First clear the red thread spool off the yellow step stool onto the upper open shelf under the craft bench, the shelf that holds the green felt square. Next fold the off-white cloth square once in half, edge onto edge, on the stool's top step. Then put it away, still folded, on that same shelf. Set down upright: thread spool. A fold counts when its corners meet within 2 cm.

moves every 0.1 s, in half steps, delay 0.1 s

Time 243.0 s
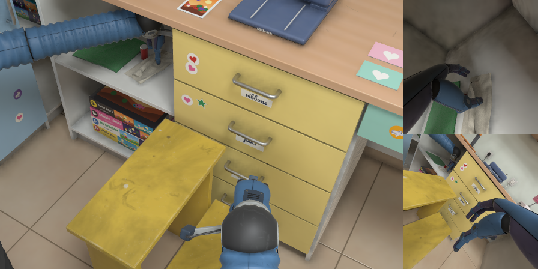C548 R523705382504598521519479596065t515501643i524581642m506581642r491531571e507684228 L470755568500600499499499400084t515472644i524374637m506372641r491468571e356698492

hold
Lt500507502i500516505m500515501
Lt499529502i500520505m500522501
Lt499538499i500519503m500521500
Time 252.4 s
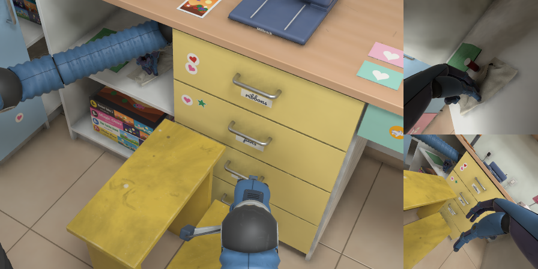C548 R523704381504598521519479596065t515501643i524581642m506581642r491531571e507684228 L467759554502600499577498436002t516466644i524448642m506448642r491468571e376713480

Lt498508500
hold
Lt498508500
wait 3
Lt500505500
Li499497500m500497500
hold
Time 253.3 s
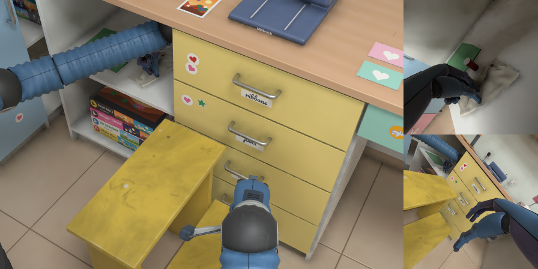C548 R523704381504598521519479596065t515501643i524581642m506581642r491531571e507684228 L467759554503600499576497435006t514470644i524448642m506448642r491468571e376713480

Li499497500m500497500
Lt500504500i499497499m500497499
Lm500497499
Li499497499m500497499
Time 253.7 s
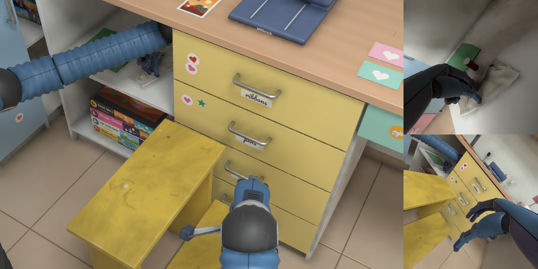C548 R523704381504598521519479596065t515501643i524581642m506581642r491531571e507684228 L467759554503600499576497435010t514470644i522445642m506445642r491468571e376713480

Li500497499m500497499
Li500496500m500496500
Li500495500m500496500
Li500495501m500495501
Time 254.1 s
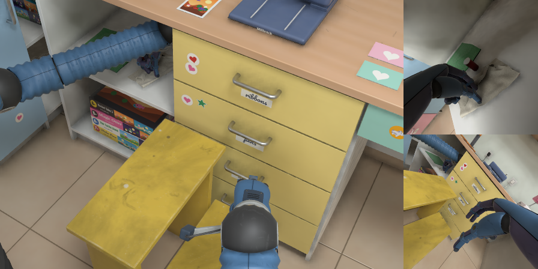C548 R523704381504598521519479596065t515501643i524581642m506581642r491531571e507684228 L467759554503600499576497435014t514470644i522441641m506441640r491468571e376713480

Li501495501m500495501
Li501495501m500495501
Li501495500m500495500
Li500495500m500495500
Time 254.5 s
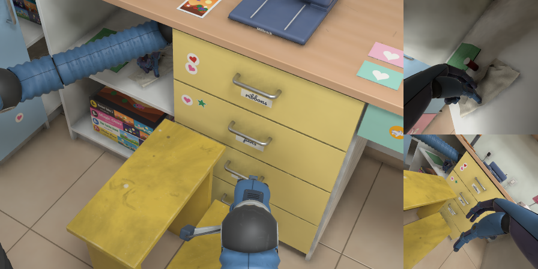C548 R523704381504598521519479596065t515501643i524581642m506581642r491531571e507684228 L467759554503600499576497435021t514470644i522434642m506434642r491468571e376713480

Li500495500m500495500
hold
hold
hold
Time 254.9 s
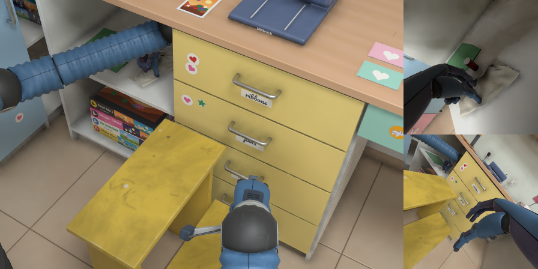C548 R523704381504598521519479596065t515501643i524581642m506581642r491531571e507684228 L467759554503600499576497435027t514470644i523428642m506428642r491468571e376713480

Li500494500m500495500
Li500493501m500494501
Li500493501m500494501
Li500493501m500494501
hold
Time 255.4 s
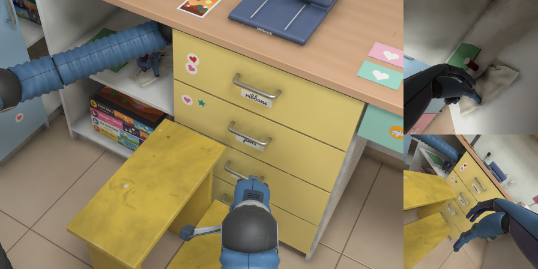C548 R523704381504598521519479596065t515501643i524581642m506581642r491531571e507684228 L467759554503600499576497435031t514470644i522423642m506423642r491468571e376713480

Lm500495500
L500508498i500493500m500495500
Lm500494500
Lm500494500
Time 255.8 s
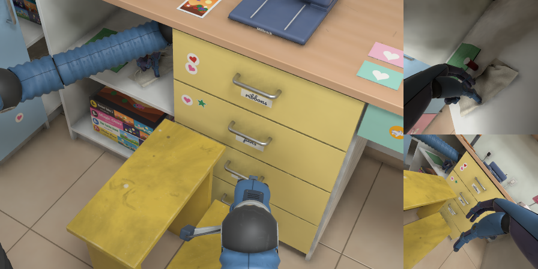C548 R523704381504598521519479596065t515501643i524581642m506581642r491531571e507684228 L467759554502600499576498435035t514470644i522421642m506419642r491468571e376713480

Li501493500m500494500
Lm500494500
Li501494500
hold
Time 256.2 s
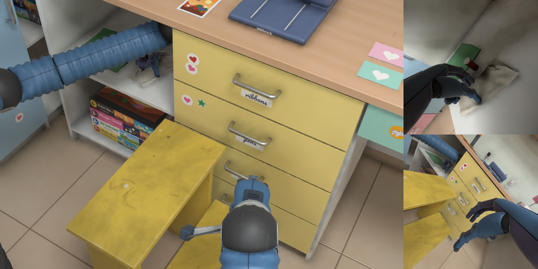C548 R523704382504598521519479596065t515501643i524581642m506581642r491531571e507684228 L467759554502600499576497435041t514470644i523415642m506414641r491468571e376713480

Lm500498501
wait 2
Li500493500m500493501
hold
Li500493500
Li500493500m500493500
hold
Lm500493500
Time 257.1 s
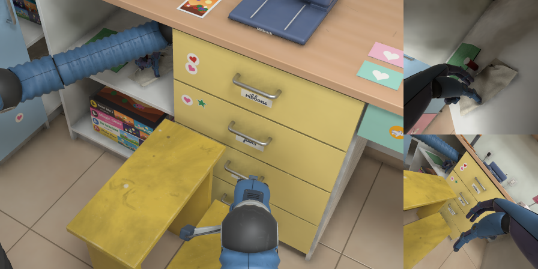C548 R523704381504598521519479596065t515501643i524581642m506581642r491531571e507684228 L467759554502600499576498435045t514470644i523411642m506410641r491468571e376713480

hold
Li500495500
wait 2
L500498498
hold
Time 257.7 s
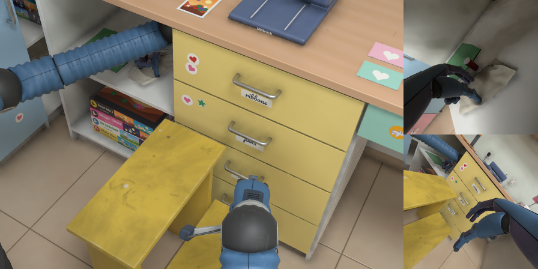C548 R523704382504598521519479596065t515501643i524581642m506581642r491531571e507684228 L467759554502600499576498435047t514470644i523409641m506406641r491468571e376713480

L500496500i500497500m500497501
L498492500i500497500
L498486500
L496478500
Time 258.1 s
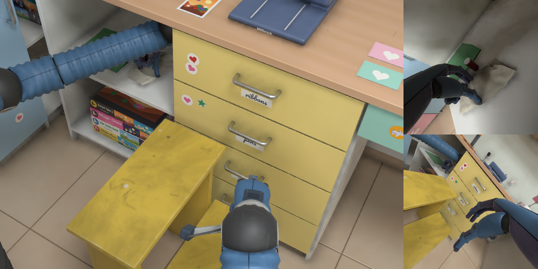C548 R523704382504598521519479596065t515501643i524581642m506581642r491531571e507684228 L467758554502600499576497435053t514472644i523404642m506404642r491468571e376713480

L496474502i500499501m500499500
L494476502
L496484500
hold
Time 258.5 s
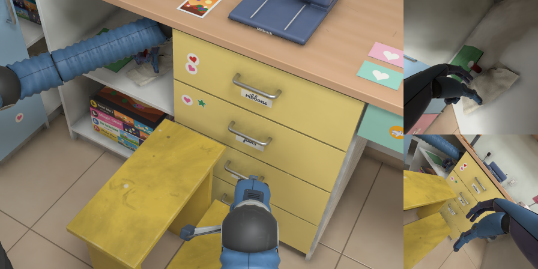C548 R523704381504598521519479596065t515501643i524581642m506581642r491531571e507684228 L466754554502600499576497435056t514473644i523402642m506402642r491468571e375712481

hold
hold
L500496498t500510500i501501500m500502500
Li501505500m500506500
Li501508500m500509500
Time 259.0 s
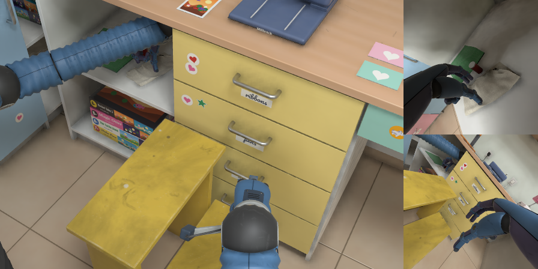C548 R523704382504598521519479596065t515501643i524581642m506581642r491531571e507684228 L466753554502600499576497435058t514475644i523402643m506402642r491468571e375712481

L500498500i500510500m500511500
Li500510500m500511500
Li500511500m500511500
Li500511500m500510500
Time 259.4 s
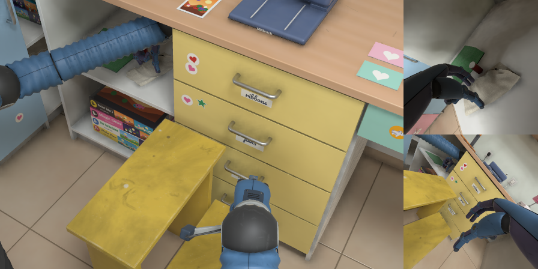C548 R523704382504598521519479596065t515501643i524581642m506581642r491531571e507684228 L466753554502600498576497435053t514482644i524414643m506415642r491468571e375712481

Li500511500m500510500
Li500510500m500511500
Li500506500m500506500
Li500506500m500505500
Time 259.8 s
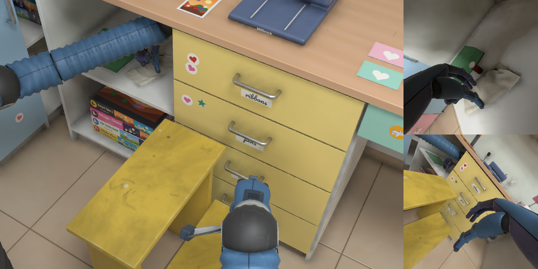C548 R523704382504598521519479596065t515501643i524581642m506581642r491531571e507684228 L466753554502600499576497435039t514482644i524428643m506428642r491468571e375712481

Lt500499500i500501499m500501499
Lt501494501i500503499m500503499r500500498
Lt500501500i500502500m500502500r500501500
L502496502500504500500r500500501
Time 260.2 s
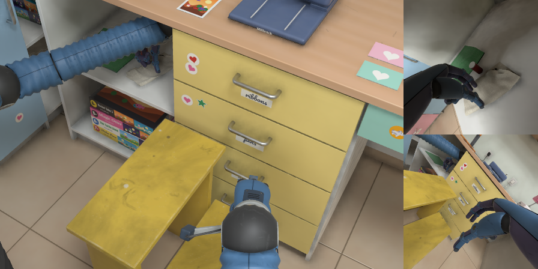C548 R523705382504598521519479596065t515501643i524581642m506581642r491531571e507684228 L466753554502600499576497435033t515480645i524432642m506433641r491468570e375712481

L505496512500518500500r500500501
L509494519500530502500
L510494523502536502500
L510494523502536500500
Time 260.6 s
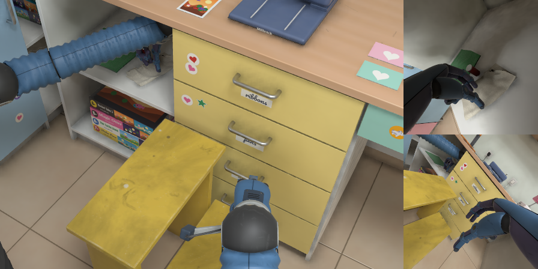C548 R523705382504598521519479596065t515501643i524581642m506581642r491531571e507684228 L467753557501600498568498427033t514483644i524434642m506434642r491469571e373710483

L507496520500536500500
L507496520500536500500
L507496518502536498500
L507498518502536498500e471480514
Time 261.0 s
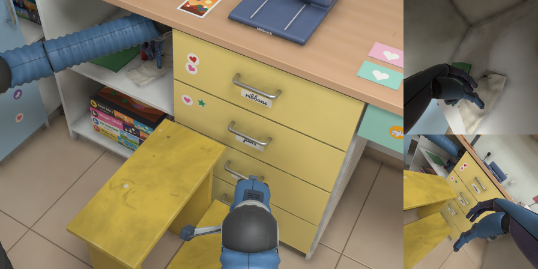C548 R523705382504598521519479596065t515501643i524581642m506581642r491531571e507684228 L469753561500600498546498411033t514483644i524434642m506434642r491469571e368706486

L507498518500536500500
L507498518500538500500
L505500518500538498500
L505498518502538498500
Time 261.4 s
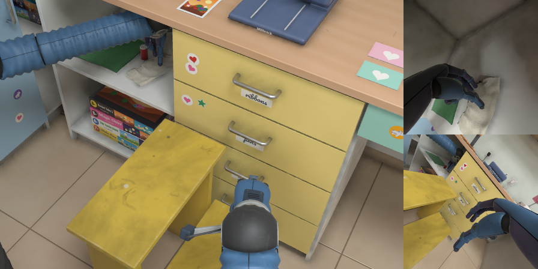C548 R523704381504598521519479596065t515501643i524581642m506581642r491531571e507684228 L470753565500600498520499402033t514483644i524434642m506434642r491469571e363702489

L507496518502536498500
L507498516500536500500
L507498516500532500500
L505496512500526498500
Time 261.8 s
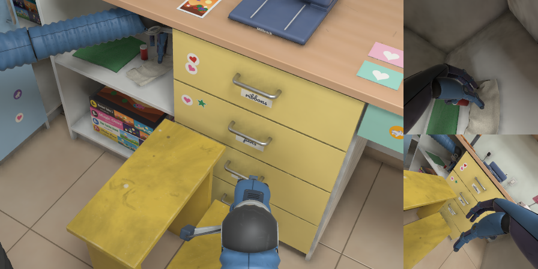C548 R523704381504598521519479596065t515501643i524581642m506581642r491531571e507684227 L472753569499600499492499400033t514483644i524434642m506434642r491469571e358698492

L502498504500514498500
hold
hold
hold
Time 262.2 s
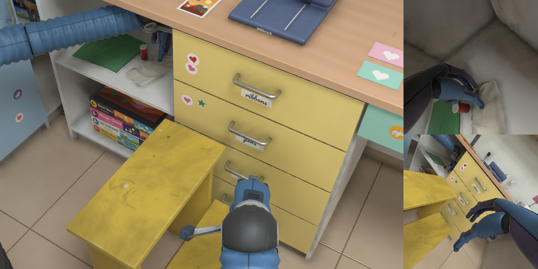C548 R523705382504598521519479596065t515501643i524581642m506581642r491531571e507684227 L472754571500600499481499402033t514483644i524434642m506434642r491469571e357696493

L506502494502492500500
L509508489504486500500
L509512489502486500500
L506510494502492500500
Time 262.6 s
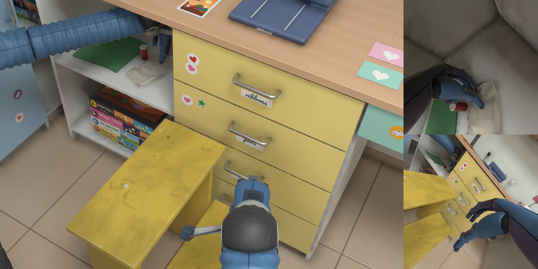C548 R523705381504598521519479596065t515501643i524581642m506581642r491531571e507684227 L473755570500600500487500401033t514483644i524434642m506434642r491469571e358698492

L504508498
L500510498
hold
L500500498
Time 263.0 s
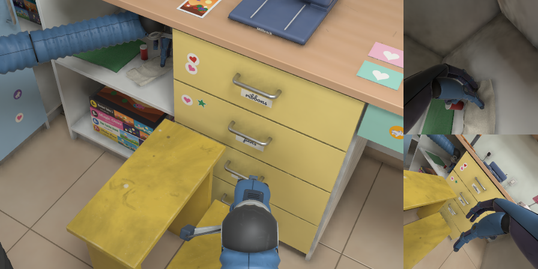C548 R523705382504598521519479596065t515501643i524581642m506581642r491531571e507684228 L474758569500600501489501401033t514483644i524434642m506434642r491469571e360700491

hold
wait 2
L500500500
L500504500
L500506498
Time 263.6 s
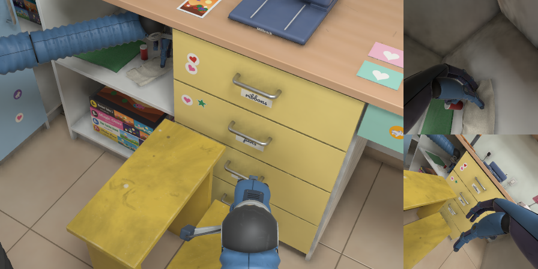C548 R523704381504598521519479596065t515501643i524581642m506581642r491531571e507684227 L474758569500600501489501401033t514483644i524434642m506434642r491469571e360700490

L500508498t501500500
hold
L500508498
L500510498
Lt501499500
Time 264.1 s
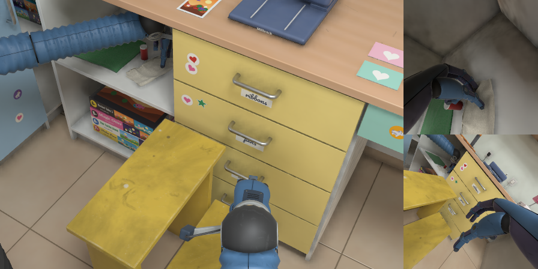C548 R523704381504598521519479596065t515501643i524581642m506581642r491531571e507684228 L474758570501600500489500401034t514483644i524434642m506434642r491469571e360700490

hold
L500508496
Lt502499500
L500508498
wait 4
L500508498498498502500
hold
L502508498498500500500
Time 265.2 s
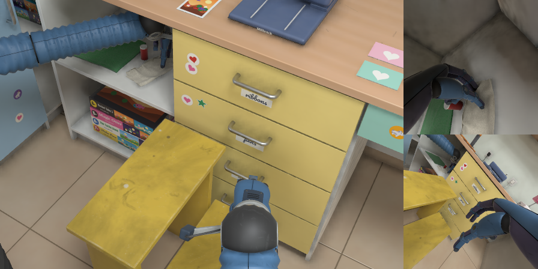C548 R523704381504598521519479596065t515501643i524581642m506581642r491531571e507684228 L474759570500600499490499401033t515482644i524434642m506434642r491469571e361700490

hold
hold
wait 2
Li499496500m500496500
hold
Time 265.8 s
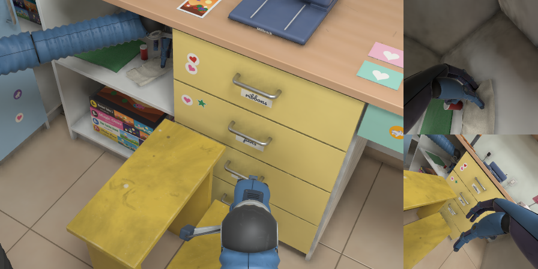C548 R523704381504598521519479596065t515501643i524581642m506581642r491531571e507684228 L474759570500600498490498401033t515482644i524434642m506434642r491469571e361700490

Li499495500m500496500
Li499495500m500496500
Li500495500m500496500
Li500495500m500495500
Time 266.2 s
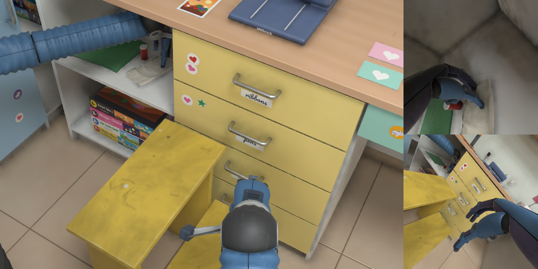C548 R523704381504598521519479596065t515501643i524581642m506581642r491531571e507684228 L474759570500600498489498401038t514482644i522429642m506428642r491469571e361700490

Li501494500m500495500
Li501494500m500495500
Li501494500m500495500
Li500495500m500495500
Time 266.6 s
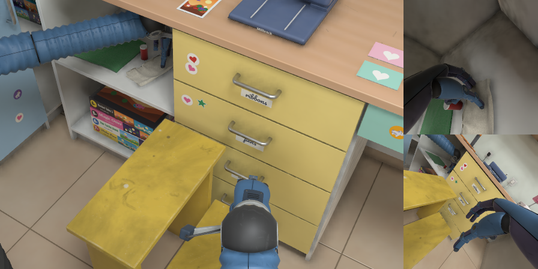C548 R523704381504598521519479596065t515501643i524581642m506581642r491531571e507684228 L474759570500600498489498401044t514482644i523423642m506423642r491469571e361700490

hold
hold
hold
L498508498500500496500
L498508498497500492500
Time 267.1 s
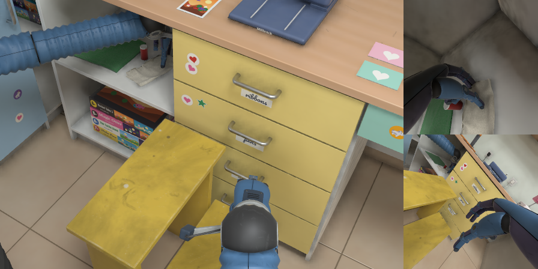C548 R523704381504598521519479596065t515501643i524581642m506581642r491531571e507684228 L474759570500600498489498401048t514482644i523419642m506419642r491469571e361700490

L496508498497500490500
L498508498497500492500i500500501
L498508498498500494500
hold
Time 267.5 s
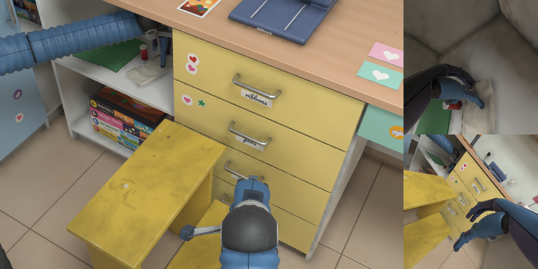C548 R523704381504598521519479596065t515501643i524581642m506581642r491531571e507684228 L474759570506600496489497401048t515482644i523419642m506419641r491469571e358701490

L500508496
hold
hold
Li500493500m500493501
hold
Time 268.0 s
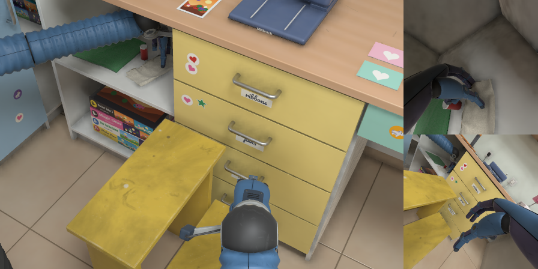C548 R523704381504598521519479596065t515501643i524581642m506581642r491531571e507684228 L474759570508600496489497401048t515482644i523419642m506419641r491469571e358701490

Li500493500
Li500493500m500493501
hold
Lm500493501
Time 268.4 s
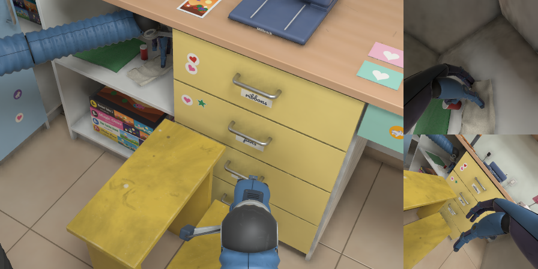C548 R523704381504598521519479596065t515501643i524581642m506581642r491531571e507684228 L474759570508600496489497401053t516481644i523412642m506414641r491469571e358701490

Lm500495501
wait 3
L500504500
L500502498
L500500498
R502498498 L500496498m500496501
L500492500
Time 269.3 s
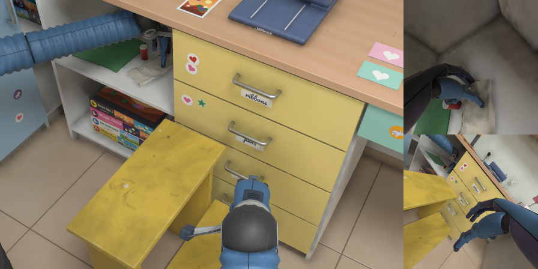C548 R523704382504598521519479596065t515501643i524581642m506581642r491531571e507684228 L474758569508600496489497401056t516481644i523409642m506412641r491469571e358701490

L502490502500498502500m500497501
L504484504502498506500
L504480506505496510500
L505480508505496512500
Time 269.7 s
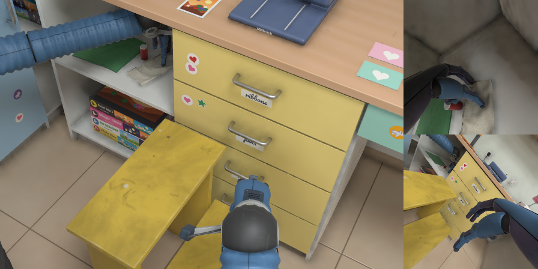C548 R523704381504598521519479596065t515501643i524581642m506581642r491531571e507684227 L474757570506600496490497401058t516481644i523408642m506408642r491469571e359700490

L507482508505496510500
L504486504
L502492500
hold
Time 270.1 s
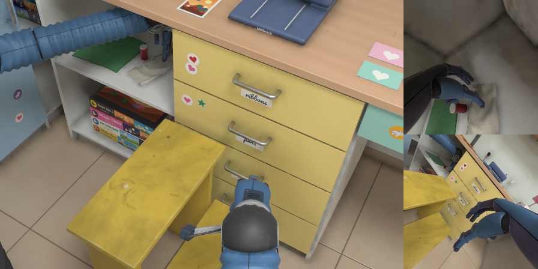C548 R523704381504598521519479596065t515501643i524581642m506581642r491531571e507684228 L475754572500600499493499400058t516481644i523408642m506408642r491469571e363699491

L500496498t499501500i501500500m500501500
Li501504500m500504500
Li501507500m500508500
Li500510500m500510500
Li500511500m500511500
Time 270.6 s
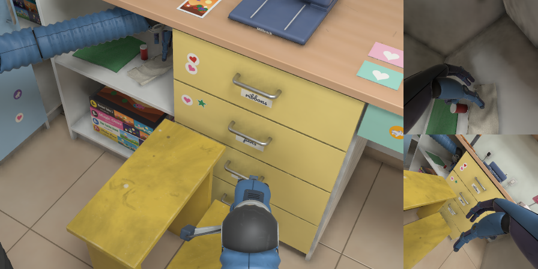C548 R523704381504598521519479596065t515501643i524581642m506581642r491531571e507684227 L475753572500600500493500400053t515482644i524414642m506414642r491469571e363699491

Li500511500m500510500
Li500511500m500510500
L496500500500504496500i500510500m500510500
L490502501497510492500t500498500i500501500m500501500
